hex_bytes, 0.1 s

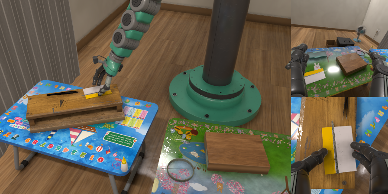R -187 694 972, -49 86 -10, -32 -8 94, 49, tips 0 -34 146, 12 31 147, -12 35 147. L 561 518 807, -55 17 -82, -83 -11 54, 126, tips 0 75 145, 12 -74 147, -12 -74 147. Camera 1055, 1 61 79, 100 -1 0

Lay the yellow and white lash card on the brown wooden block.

800800800800800800BC98008417F48007DE8008007DA801800800800800800800000800800800800800800800800800
